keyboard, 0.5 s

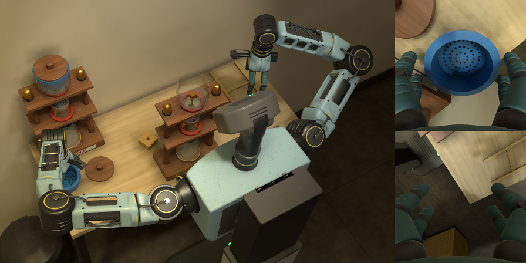R 256 1341 1102, 0 100 0, 0 0 100, 83, tips 19 -50 131, 19 49 131, -19 49 131, -19 -49 131. L -353 1625 894, 0 100 0, -34 0 -94, 112, tips 19 66 131, 19 -66 131, -19 -66 131, -19 66 131. Camera 1671, 5 83 56, 100 -6 0

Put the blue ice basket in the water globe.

R> x1 L> x23 thumb 0 -15 1 index 0 16 1 middle 0 15 1 ring 0 -13 1
